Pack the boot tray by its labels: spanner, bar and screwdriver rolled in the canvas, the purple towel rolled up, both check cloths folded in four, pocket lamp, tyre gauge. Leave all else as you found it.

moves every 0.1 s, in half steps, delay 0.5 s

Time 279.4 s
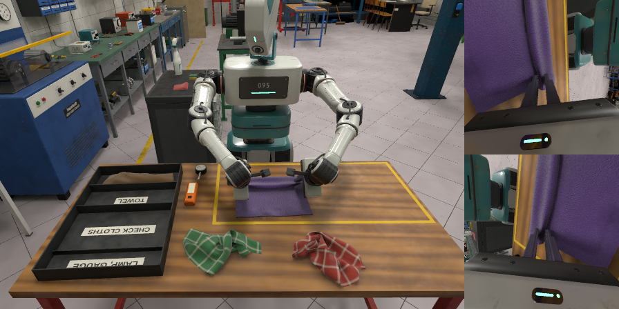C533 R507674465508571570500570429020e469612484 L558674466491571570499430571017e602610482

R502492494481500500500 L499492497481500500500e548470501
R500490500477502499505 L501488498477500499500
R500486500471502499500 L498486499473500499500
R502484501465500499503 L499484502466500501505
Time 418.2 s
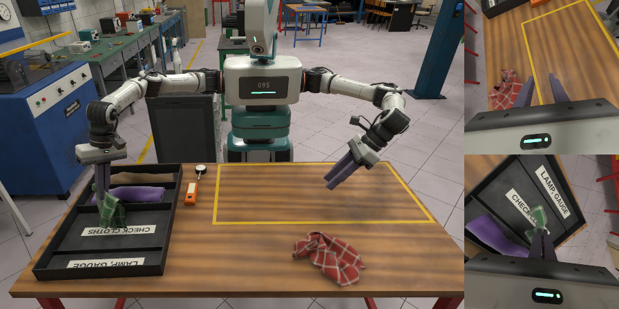C533 R398645417483597481430475433004e423585504 L573647433443582502516509598040e642601500

R500502500506464508500
R500500500506464508500
R500500500508466509500
R499500502508466509500
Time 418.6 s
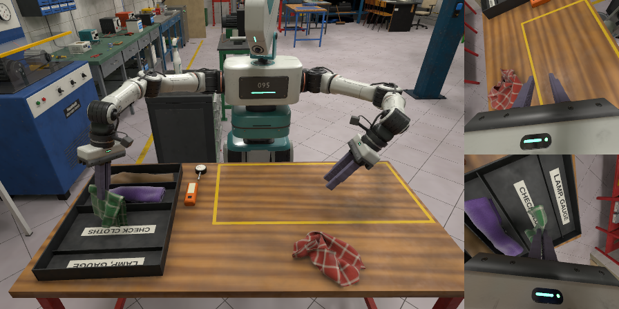C533 R398645418482597481456475414004e422585504 L573647433443582502516509598040e642601500

R501502503506466506500
R499500502506466506500
R500500500506464508500
R502500501508464509500
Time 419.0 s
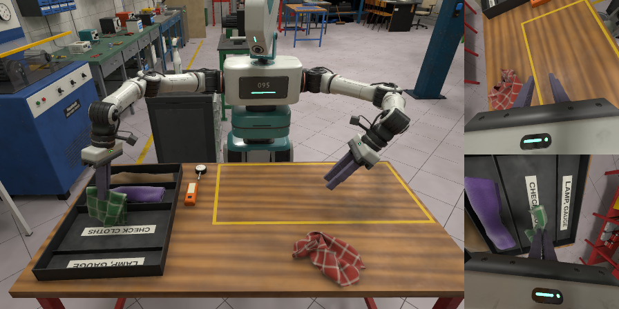C533 R398645418481596480482477404004e421585505 L573647433443582502516509598040e642601500

R500500500508466509500
R500502500508466509500
R502502501506466508500
R502500501506466508500
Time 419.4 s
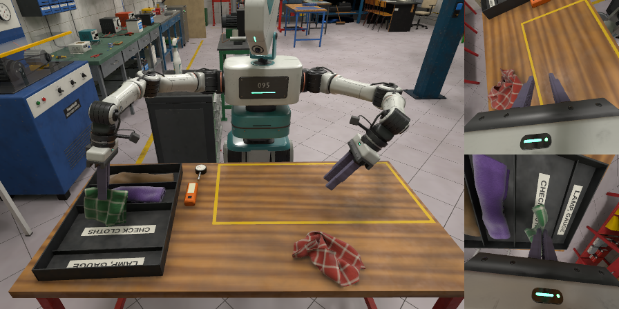C533 R397645419481596480509482402004e420585505 L573647433443582502516509598040e642601500

R500500500506466506500
R500502500508466507500
R500502500508466509500
R500500500508466509500
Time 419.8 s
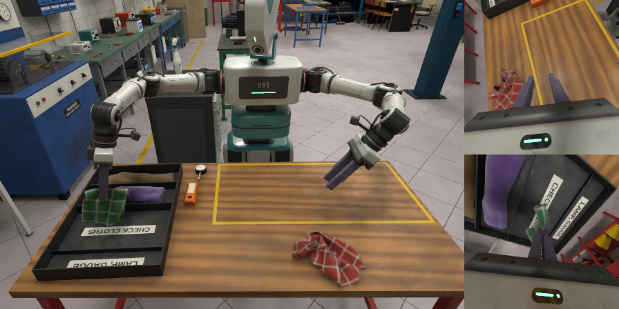C533 R397646419480596480536489407004e420585505 L573647433443582502516509598040e642601500

R497500501506466508500
R500502500508464509500
R500500500508464509500
R502500501508464509500
